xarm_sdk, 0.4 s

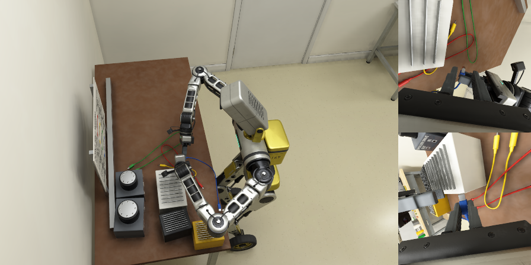R 369 -54 149, 16 70 -70, 2 -71 -71, 14. L 402 -14 182, 2 -71 -70, 2 -70 71, 30. Base. Camera 508 894 1704, -13 -57 -81, -99 16 5
right.set_servo_cartesian([368.7, -54.3, 148.7, -134.6, -7.2, -5.7])
right.set_gripper_position(108)
left.set_servo_cartesian([402.1, -13.7, 181.7, 134.8, 0.0, 1.2])
left.set_gripper_position(232)
base.move(0.0, 0.0, 0.0)

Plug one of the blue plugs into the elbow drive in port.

right.set_servo_cartesian([376.2, -59.8, 149.4, -136.3, -7.2, -5.7])
right.set_gripper_position(0)
left.set_servo_cartesian([402.3, -8.5, 182.4, 135.2, -0.3, 1.2])
